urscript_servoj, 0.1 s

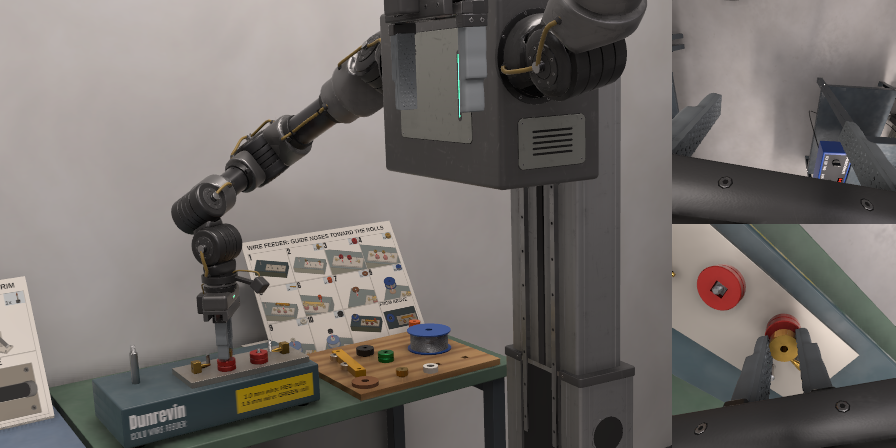R joints 37 57 -64 101 -73 -30 154, 379 -401 895, 0 0 -100, 51 86 0, 23. L joints -13 136 17 108 -72 41 127, 410 482 1386, 0 0 -100, 0 100 0, 110. Torso joints 936. Base. Camera 849 1226 1417, -40 -90 -17, -91 41 -5
servoj([0.6400, 0.9901, -1.1173, 1.7636, -1.2787, -0.5155, 2.6819]) # right
rq_move(202) # right
servoj([-0.2247, 2.3734, 0.2907, 1.8807, -1.2563, 0.7237, 2.2160]) # left
rq_move(0) # left
set_torso([0.936])
set_base([0.000, 0.000, 0.0000])

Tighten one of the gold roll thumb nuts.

servoj([0.6431, 0.9878, -1.1178, 1.7575, -1.2794, -0.5135, 2.6700]) # right
rq_move(167) # right
servoj([-0.2265, 2.3747, 0.2918, 1.8797, -1.2557, 0.7242, 2.2167]) # left
set_base([0.000, 0.000, -0.0004])
